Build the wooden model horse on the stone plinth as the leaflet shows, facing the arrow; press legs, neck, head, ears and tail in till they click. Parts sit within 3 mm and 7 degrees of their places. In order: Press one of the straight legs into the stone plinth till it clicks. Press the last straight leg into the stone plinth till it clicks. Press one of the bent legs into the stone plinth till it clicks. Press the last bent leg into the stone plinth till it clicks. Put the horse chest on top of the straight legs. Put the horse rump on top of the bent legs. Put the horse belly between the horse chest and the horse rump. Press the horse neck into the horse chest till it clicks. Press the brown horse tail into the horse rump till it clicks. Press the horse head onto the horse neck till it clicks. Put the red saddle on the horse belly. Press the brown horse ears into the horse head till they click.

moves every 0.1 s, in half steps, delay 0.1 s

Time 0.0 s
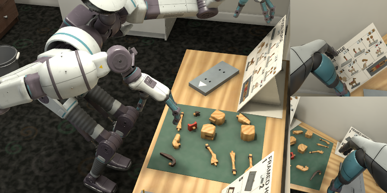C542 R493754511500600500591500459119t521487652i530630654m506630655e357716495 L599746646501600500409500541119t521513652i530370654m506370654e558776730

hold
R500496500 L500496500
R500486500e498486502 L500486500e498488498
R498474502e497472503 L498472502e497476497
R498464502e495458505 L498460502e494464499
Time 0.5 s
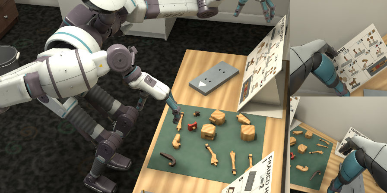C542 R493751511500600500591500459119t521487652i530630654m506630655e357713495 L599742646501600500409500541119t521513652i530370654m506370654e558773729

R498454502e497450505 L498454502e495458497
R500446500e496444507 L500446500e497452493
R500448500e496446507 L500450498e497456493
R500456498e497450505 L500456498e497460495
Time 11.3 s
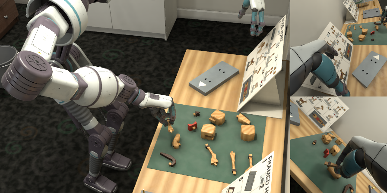C542 R499801542530594485595471507000t521547653i524570654m509556579e392687485 L598764662478598500471494595119t521514652i530370654m506370654e532745763

R470490442474478478500t503515495i503484494e380530505
R476492452476482478500e402534509
R479492455476484478500t502512496i502487495e411536513
R482496461476484478500t502514495i502485494e417542515
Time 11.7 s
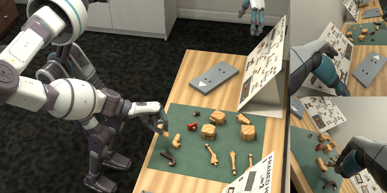C542 R494798530548584474587459527000t521547652i525569654m509556579e368695486 L598764662478598500471494595119t521514652i530370654m506370654e532745763

R486496468474486478500t502515495
R491494476470486477500t502514496i502486495
R500494492465484474500t502514495
R510494508465486474500t502510497i502490497
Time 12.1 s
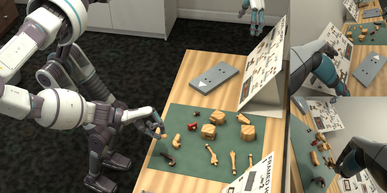C542 R493796525565566464574452547000t521547653i524570654m509556579e357703489 L598763662478598500471494595119t521514652i530370654m506370654e532745763

R517498524470492479500t502507498i501492498e437632527
R522496538474496486500t502509497i502490496e445644535
R525494544476496487500t502511497i502488496e463634537
R532494552478496489500t502513496i502486495e484624535
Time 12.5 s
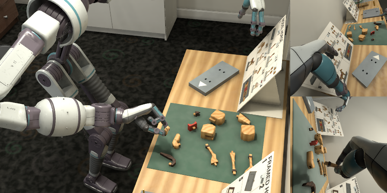C542 R499794533575547454566455561000t521546653i525570655m509556579e346731495 L598763662478598500471494595119t521514652i530370654m506370654e532745763

R538500568479500491500t502515495i502485494e506632536
R545496584477502493500t502513496i502487495e529634535
R551496597477502495500t503515495i503485494e552634536
R555500606479502495500e571636542
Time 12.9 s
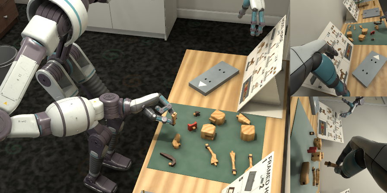C542 R507793548576536446565462566000t521547653i525569654m509556579e351760503 L598764662478598500471493595119t521514652i530370654m506370654e532745763

R559502613480502498500e587636552
R559504615482502500500i502485494e595630560
R559504615484504501500e600622569
R557508613485504501500e602612577
